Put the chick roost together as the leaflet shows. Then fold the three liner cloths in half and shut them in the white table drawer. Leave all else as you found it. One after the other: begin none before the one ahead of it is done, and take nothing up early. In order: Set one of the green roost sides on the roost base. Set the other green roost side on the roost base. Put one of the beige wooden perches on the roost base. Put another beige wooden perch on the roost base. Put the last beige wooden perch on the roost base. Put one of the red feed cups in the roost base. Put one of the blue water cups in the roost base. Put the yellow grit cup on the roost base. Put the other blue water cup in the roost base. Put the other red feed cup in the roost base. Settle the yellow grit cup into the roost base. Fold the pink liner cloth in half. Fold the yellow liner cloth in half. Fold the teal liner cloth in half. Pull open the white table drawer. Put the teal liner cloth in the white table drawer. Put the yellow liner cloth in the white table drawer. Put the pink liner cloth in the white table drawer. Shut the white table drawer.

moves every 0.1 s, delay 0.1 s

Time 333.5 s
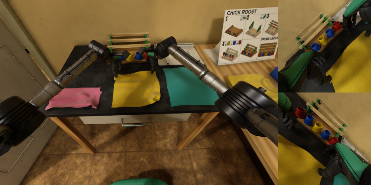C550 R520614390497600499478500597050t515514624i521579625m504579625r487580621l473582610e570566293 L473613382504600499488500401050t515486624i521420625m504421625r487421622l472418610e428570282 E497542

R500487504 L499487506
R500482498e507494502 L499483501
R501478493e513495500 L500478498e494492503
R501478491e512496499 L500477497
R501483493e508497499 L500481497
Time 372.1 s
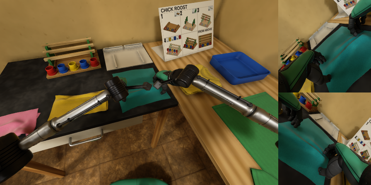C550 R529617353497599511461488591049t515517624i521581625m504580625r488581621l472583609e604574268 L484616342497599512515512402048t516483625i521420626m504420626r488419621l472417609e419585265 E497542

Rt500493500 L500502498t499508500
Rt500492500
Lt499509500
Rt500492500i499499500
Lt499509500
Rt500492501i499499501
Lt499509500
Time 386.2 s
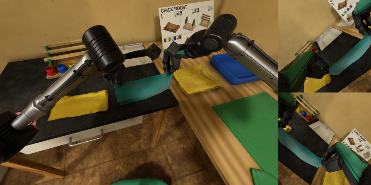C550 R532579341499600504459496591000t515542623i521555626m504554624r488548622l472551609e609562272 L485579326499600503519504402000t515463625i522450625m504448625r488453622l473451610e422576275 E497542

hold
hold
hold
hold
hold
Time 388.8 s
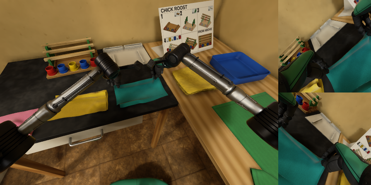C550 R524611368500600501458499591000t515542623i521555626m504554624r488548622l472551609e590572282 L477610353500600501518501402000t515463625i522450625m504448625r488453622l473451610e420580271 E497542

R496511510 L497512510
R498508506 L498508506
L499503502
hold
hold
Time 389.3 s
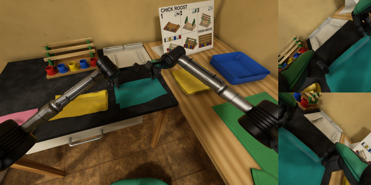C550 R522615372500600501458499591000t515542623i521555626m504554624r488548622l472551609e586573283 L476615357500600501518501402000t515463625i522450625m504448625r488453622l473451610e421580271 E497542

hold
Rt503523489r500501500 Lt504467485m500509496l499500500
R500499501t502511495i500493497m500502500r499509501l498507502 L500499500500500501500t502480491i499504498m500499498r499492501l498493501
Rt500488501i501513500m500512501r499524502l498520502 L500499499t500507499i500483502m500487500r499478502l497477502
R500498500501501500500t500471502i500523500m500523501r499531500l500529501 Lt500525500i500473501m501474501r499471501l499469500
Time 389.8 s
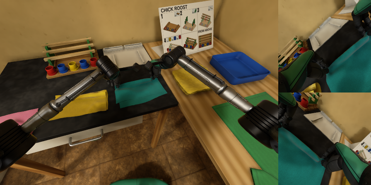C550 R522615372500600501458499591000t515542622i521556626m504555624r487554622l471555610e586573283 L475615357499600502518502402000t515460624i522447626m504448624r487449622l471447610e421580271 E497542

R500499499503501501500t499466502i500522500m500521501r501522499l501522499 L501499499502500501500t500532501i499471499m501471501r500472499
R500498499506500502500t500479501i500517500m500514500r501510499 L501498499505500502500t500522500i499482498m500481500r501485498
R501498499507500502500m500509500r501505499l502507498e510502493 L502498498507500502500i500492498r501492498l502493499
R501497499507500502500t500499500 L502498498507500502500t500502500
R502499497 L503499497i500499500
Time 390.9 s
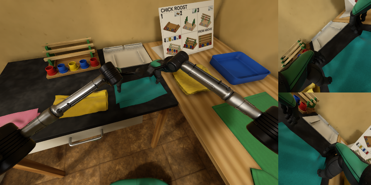C550 R523614371497599512459488591058t515510624i521583626m504583625r488583622l473585609e591574279 L477614356496599511518511402058t515490625i521417625m504417625r487416621l472415610e420581270 E497542

R501493472 L510495475
R503499472 L509501474
R503507481 L506508481
R502508491 L502508491
hold
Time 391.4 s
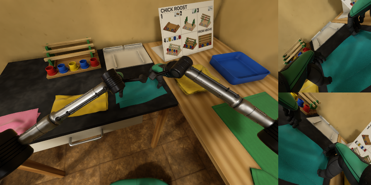C550 R524614362496599512460487591058t515510624i521583626m504583625r488583622l473585609e597576274 L480614348496599512518513402058t515490625i521417625m504417625r487416621l472415610e418584267 E497542

hold
L500500500
hold
R501500500 L501500500
R501501500500499499500 L501501501
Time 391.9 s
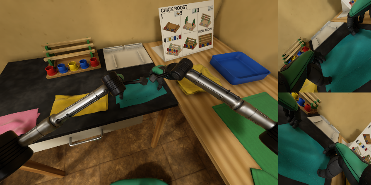C550 R524615361496599512459488591058t515510624i521583626m504583625r488583622l473585609e597576273 L480615346496599512518512402058t515490625i521417625m504417625r487416621l472415610e419584266 E497542

hold
R501500500
R501500500 L500500500
R500501500 Lt500499500
L500501500
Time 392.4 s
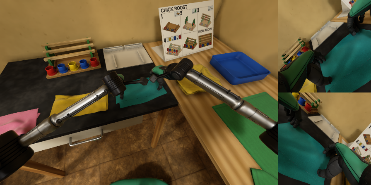C550 R525615361496599512459488590058t515510624i521583626m504583625r488583622l473585609e597576273 L481616347496599512518512402058t515490625i521417625m504417625r487416621l472415610e419584266 E497542

hold
R500500500
hold
L500501500
hold
Lt500499499
R502500499 L502500497
R504501498 L503501495
R505501497 L505501493500500500500
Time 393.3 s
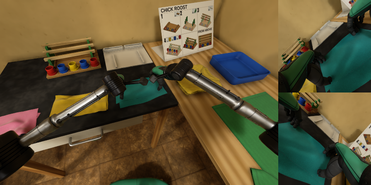C550 R525616361496599512459488590058t515510624i521583626m504583625r488583622l473585609e597576273 L481616346496599512518512402057t515489624i521417625m504417625r487416621l472415610e419585266 E497542

R504501496 L505500493
R504501496 L505501493t501501501
R504501497 L505501493
R505501497 L505501493
R505501497t499497500 L505502493t501503500
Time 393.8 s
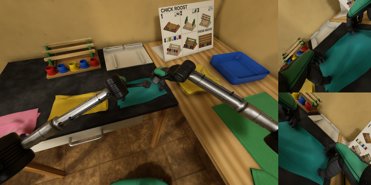C550 R527616359496599512459488590055t516513624i521583626m504583625r488583622l473585609e599576272 L483616343496599512518512402055t515487624i521417625m504417625r487416621l472415610e420586265 E497542

R505501497 L505502493t501504500
R504501497t499496500 L505501494t501505500
L503501496t501506501
Lt501506501
Rt498496500 Lt502506500
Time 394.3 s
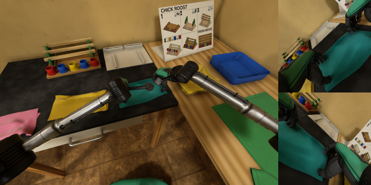C550 R529616358497599512459488590056t516512624i521583626m504583625r488583622l473585609e601575270 L485616340496599512518512402055t515487624i521417625m504417625r487416621l472415610e421587264 E497542

hold
Rt498495500 L500501499t501500500i500503500m500503500r500503500l500502500
R501498500 L500497499t500496500i500505500m500505500r500505500l500507500
R501494500 L500491499i500505500m500505500r500505500l500509500
R501489500 L499483500t500496500i500505500m500505500r500505500l500503500
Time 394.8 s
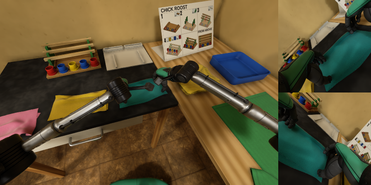C550 R529616358497599511459488590059t514509624i521583626m504583625r488583622l473585609e601575270 L485615340496599511518512402051t515486624i521421625m504421625r487420621l472420610e420587264 E497542

R501485500t501501500 L496478499501500500500t500496500i500505500m500505500r500505500l500503500
R503482500500501500500t501503500 L484481494504500500500t500496500i500504500m500504500r500504500
R505481500500502500500 L471487488507500501500t500496500i500503500r500503500
R510481500499504500500 L464491484508500501500t500494499i500503499m500502499e462493476
R514482500498505500500 L463491484509500501500t500499500i500501500m500501500e461489474
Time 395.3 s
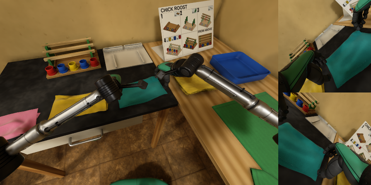C550 R531608358497599512460488591058t515510624i521583626m504583625r488583622l473585609e603573271 L477607337496598518517519403039t515480624i521427625m504426625r487426621l472424610e414585262 E497542

R518481501497506499500 L464492485509500501500t500496500i500502500m500502500
R518482501497506499500 L466492485508500501500t499501501i500499501m500500501
R515485501498505499500 L472493487506501501500
R511490500498504500500 L479495490505501501500t500502500m500499500
R506494500 L489498495
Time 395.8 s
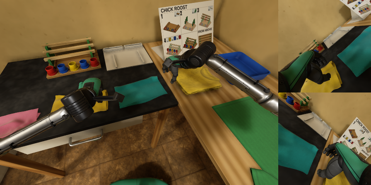C550 R539599358499600508469492595058t515510624i521583626m504583625r488583622l473585609e606569271 L461603330494595532516532407037t515479625i521427626m504427626r487426621l472424610e396578248 E497542

L496499499
hold
hold
B499500501
B491499504
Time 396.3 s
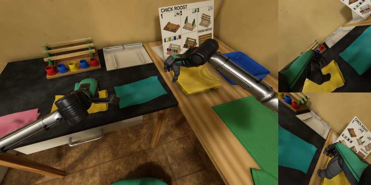C550 R540598358498600507470493595058t515510624i521583626m504583625r488583622l473585609e606568271 L459602329494594533516534407037t515479624i521427626m504427625r487426621l472424610e393577245 E497542

B477497511
B462495519
B450493525
B444492528
B444491528
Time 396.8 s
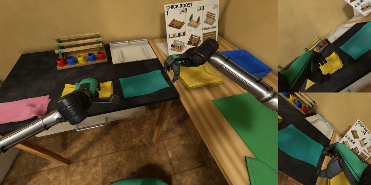C550 R540598358499600507470493595058t515510624i521583626m504583625r488583622l473585609e606568273 L459602329494594533516533407037t515479624i521427626m504427625r487426621l472424610e393577249 E497542

B450492525
B461494520
B476497512
hold
hold
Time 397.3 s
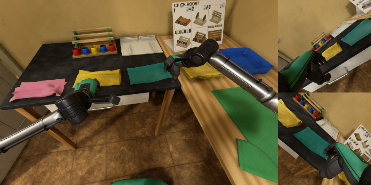C549 R540598359498600507470492595058t515510624i521583626m504583625r488583622l473585609e606569273 L459602330494594534516534407037t515479624i521427626m504427625r487426621l472424610e393577247 E497542

hold
L500500500
hold
hold
hold
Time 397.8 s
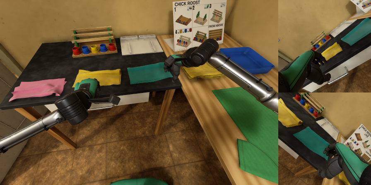C550 R540598358498600507470493595058t515510624i521583626m504583625r488583622l473585609e606568272 L459602329494594533516534407037t515479624i521427626m504427625r487426621l472424610e393577245 E497542

hold
hold
hold
L497507497503500500500t500498500i500501500m500502500r500501500
L494516495507501499500l500502500
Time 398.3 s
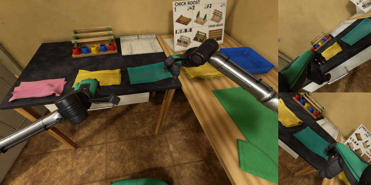C550 R540598358498600507470493595058t515510624i521583626m504583625r488583622l473585609e606568271 L459602329494594533516534407037t515479624i521427626m504427625r487427621l472424610e393577245 E497542

L491528493511502498500t500499500m500501500r500501500
L489534492514502498500
L489538490515502498500
L489537490516503498500
L490537493515503498500e500504482
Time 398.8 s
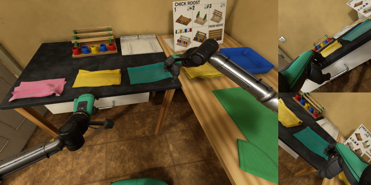C550 R540598358498600507470493595058t515510624i521583626m504583625r488583622l473585609e606568271 L454618326498585553515553416035t515478624i521428626m504428625r487428621l472426610e389576233 E497542

L492536497513502498500e504508490
L496531506507501499500e510513498
L499526514e513515504
L500519517e512512507
L500514512e508509506
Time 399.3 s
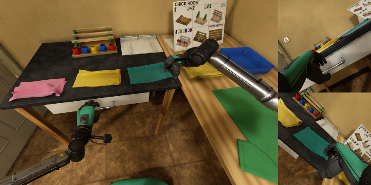C550 R540598358499600507470493595058t515510624i521583626m504583625r488583622l473585609e606568271 L451634329501576565513564424035t515478624i521428626m504428625r487428621l472426610e392581228 E497542

L500506506e504504504
L500502502
hold
hold
hold
L500502501
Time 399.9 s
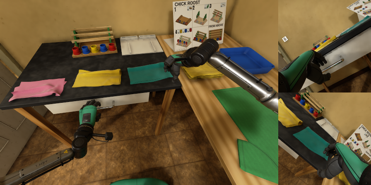C550 R540598358498600507470493595058t515510624i521583626m504583625r488583622l473585609e606568271 L451636332501576565513564424035t515478624i521428626m504428625r487428621l472426610e394583230 E497542

L500503503
L500504503501500500500
L499504503
L500505503
L500504504
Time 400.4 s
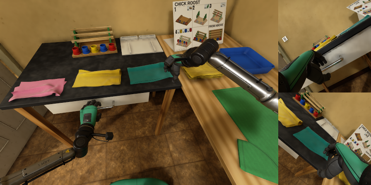C550 R540598358498600507470493595058t515510624i521583626m504583625r488583622l473585609e606568271 L451638333501576565513565425035t515478624i521428626m504428625r487428621l472426610e395584231 E497542

L500504504
L500504504
L500504504
L500504504
L500504504
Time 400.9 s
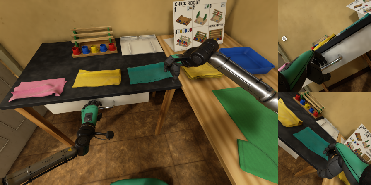C550 R540598358499600507470493595058t515510624i521583626m504583625r488583622l473585609e606568271 L451641335501576565513565425035t515478624i521428626m504428625r487428621l472426610e397585232 E497542

L499505503
L499503502
L500502501
hold
hold
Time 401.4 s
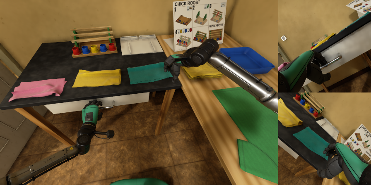C550 R540598358498600507470493595058t515510624i521583626m504583625r488583622l473585609e606568271 L451642336501576565513565425035t515478624i521428626m504428625r487428621l472426610e398586232 E497542

hold
L500498500t500495500i500506500m500505500r500504500l500504500
hold
L499498501t500495500i500507500m500505500r500504500l500504500
L499498501t500496500i500507500m500505500r500504500l500506500
L500497501t500496500i500507500m500505500r500504500
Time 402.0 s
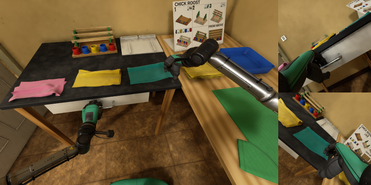C550 R540598358498600507470493595058t515510624i521583626m504583625r488583622l473585609e606568271 L451642337501576565513565425023t515473624i521435626m504434625r487432621l472431610e398586232 E497542

L500497500499500500500t500496500i500507500m500505500r500504500l500506500
L500498500t499496500i500507500m500505500r500504500l501507500
Lt499496500m500505500r500504500l501506500
Lt500495500i500501499m500505500r500504500l500507499
Lt500495500m500505500r500504500l500506499
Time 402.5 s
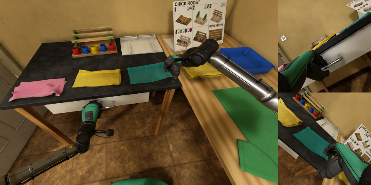C550 R540598358498600507470493595058t515510624i521583626m504583625r488583622l473585609e606568271 L451641337501576565514564424010t515467624i521442627m504442626r487438621l473440610e398586233 E497542

Lt500495500m500506500r500504500l500501500
Lt500495500m500506500r500504500
Lt500495499i500504499m500502499r500506500l501502499
Lt502485494i499510497m500504497r500503499l500503499
Lt503475488i499515494m501507495r501504498
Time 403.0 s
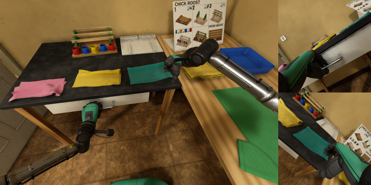C550 R540598358498600507470493595058t515510624i521583626m504583625r488583622l473585609e606568271 L451641337501576565513564424003t515462625i521443626m504446626r487444622l472442609e398586233 E497542

L501500497t503473486i499515493m501508495r501505498
L501499494t503473487i499515493m501508496r501503499l500504499
L501498493t503475488i499515494m500507497
L501497493r500503499l501505499
L501497493m500505497
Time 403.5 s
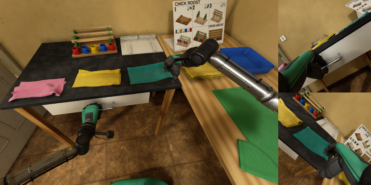C550 R540598358498600507470493595058t515510624i521583626m504583625r488583622l473585609e606568271 L451642335501577564513564424000t515459623i519445625m504449624r488446621l472442610e397586232 E497542

L501497493
L501497493
L501497493
L502497493
L501497493
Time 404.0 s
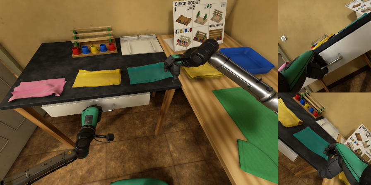C550 R540598358498600507470493595058t515510624i521583626m504583625r488583622l473585609e606568271 L452642332501577564513564424000t515459623i519446625m504449624r487446621l472442610e397585230 E497542

L501497495
hold
Lm501504498l501505499
hold
L500497498t504474488m501506497l501504499
L501497494
L502497489
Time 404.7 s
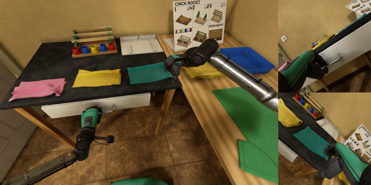C550 R540598358499600507470493595058t515510624i521583626m504583625r488583622l473585609e606568271 L452642330501577564513564424000t515459623i519446625m505449624r487446621l472442610e396585229 E497542

L504497482
L505497476
L505497473
L505496473
L505496474
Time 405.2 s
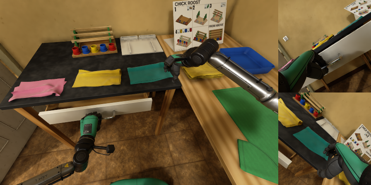C550 R540598358498600507470493595058t515510624i521583626m504583625r488583622l473585609e606568271 L454642320501577564513564424000t515459623i519446625m505449624r487446621l472442610e395584225 E497542

L505496474
L505496474
L505496474
L505496474
L506496473
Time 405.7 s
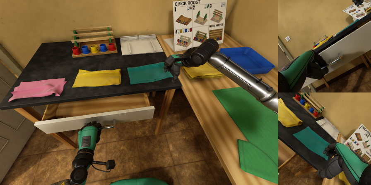C550 R540598358499600507470493595058t515510624i521583626m504583625r488583622l473585609e606568271 L456642308501577564513564424000t515459623i519446625m505449624r487446621l472442610e393582219 E497542

L506495473
L505495474
L505495479
L504495484
L503495491
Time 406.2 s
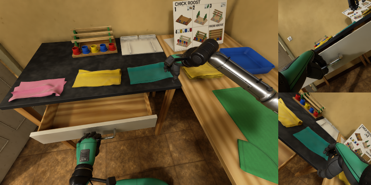C550 R540598358499600507470493595058t515510624i521583626m504583625r488583622l473585609e606568271 L458642296501577564513564424000t515460623i519446625m505450624r487447621l472442610e393581214 E497542

hold
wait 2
L501495498
L502495496
L502496494
L502496493
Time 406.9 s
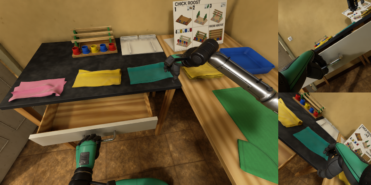C550 R540598358499600507470493595058t515510624i521583626m504583625r488583622l473585609e606568271 L458642294501577564513563424000t515460623i519446625m505450624r487447621l472442610e392581213 E497542

L503496493
L503496493
L503496492
L503496492
L503496492
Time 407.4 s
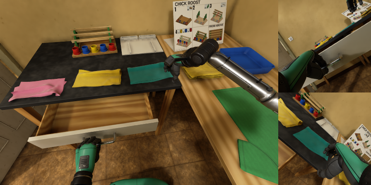C550 R540598358499600507470493595058t515510624i521583626m504583625r488583622l473585609e606568271 L459642291501577564513564424000t515460623i519446625m505450624r487447621l472442610e393580212 E497542

L502496493
L502496493
L503496493
L503496493
L503496492
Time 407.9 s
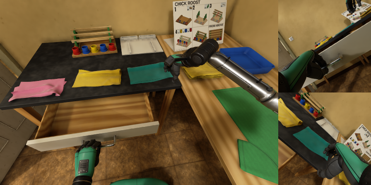C550 R540598358499600507470493595058t515510624i521583626m504583625r488583622l473585609e606568271 L459642288501577564513564424000t515460623i519446625m505450624r487447621l472442610e392580211 E497542

L503496492
L503497492
L503497493
L503497493
L503497493
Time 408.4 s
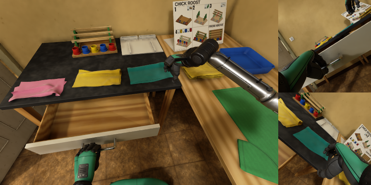C550 R540598358499600507470493595058t515510624i521583626m504583625r488583622l473585609e606568271 L460642285501577564513564424000t515459623i519446625m505450624r487447621l472442610e392580210 E497542

L503497493
L503497492
L502497492
L502497493
L502497493
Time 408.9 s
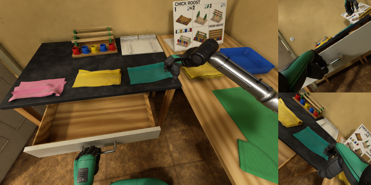C550 R540598358499600507470493595058t515510624i521583626m504583625r488583622l473585609e606568271 L460642282501577564513564424000t515459623i519446625m505450624r487447621l472442610e392580208 E497542

L503497493
L503497493
L503497493
L503497492
L503497492
